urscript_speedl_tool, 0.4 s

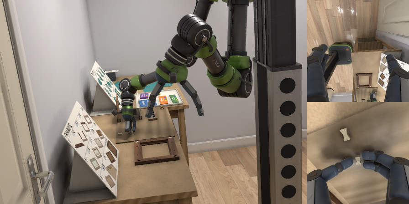R -187 691 1849, 1 100 7, 18 -7 98, 18, tips 0 -18 130, 12 17 131, -12 17 131. L 24 345 1066, -2 100 -2, -100 -2 8, 126, tips 0 75 145, 12 -74 147, -12 -74 147. Base. Camera 1502, -3 28 96, 99 11 0

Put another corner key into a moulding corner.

speedl(in_tool([0.000, 0.000, 0.000, 0.00, 0.00, 0.00]), a=5) # right
rq_move(250) # right
set_thumb([0.000, 0.021, 0.000]) # right
set_index([0.000, -0.018, 0.000]) # right
set_middle([0.000, -0.025, 0.000]) # right
speedl(in_tool([0.000, 0.000, 0.000, 0.00, 0.00, 0.00]), a=5) # left
rq_move(0) # left
set_thumb([0.000, 0.000, 0.000]) # left
set_index([0.000, 0.000, 0.000]) # left
set_middle([0.000, 0.000, 0.000]) # left
set_base([0.000, 0.000, 0.000])
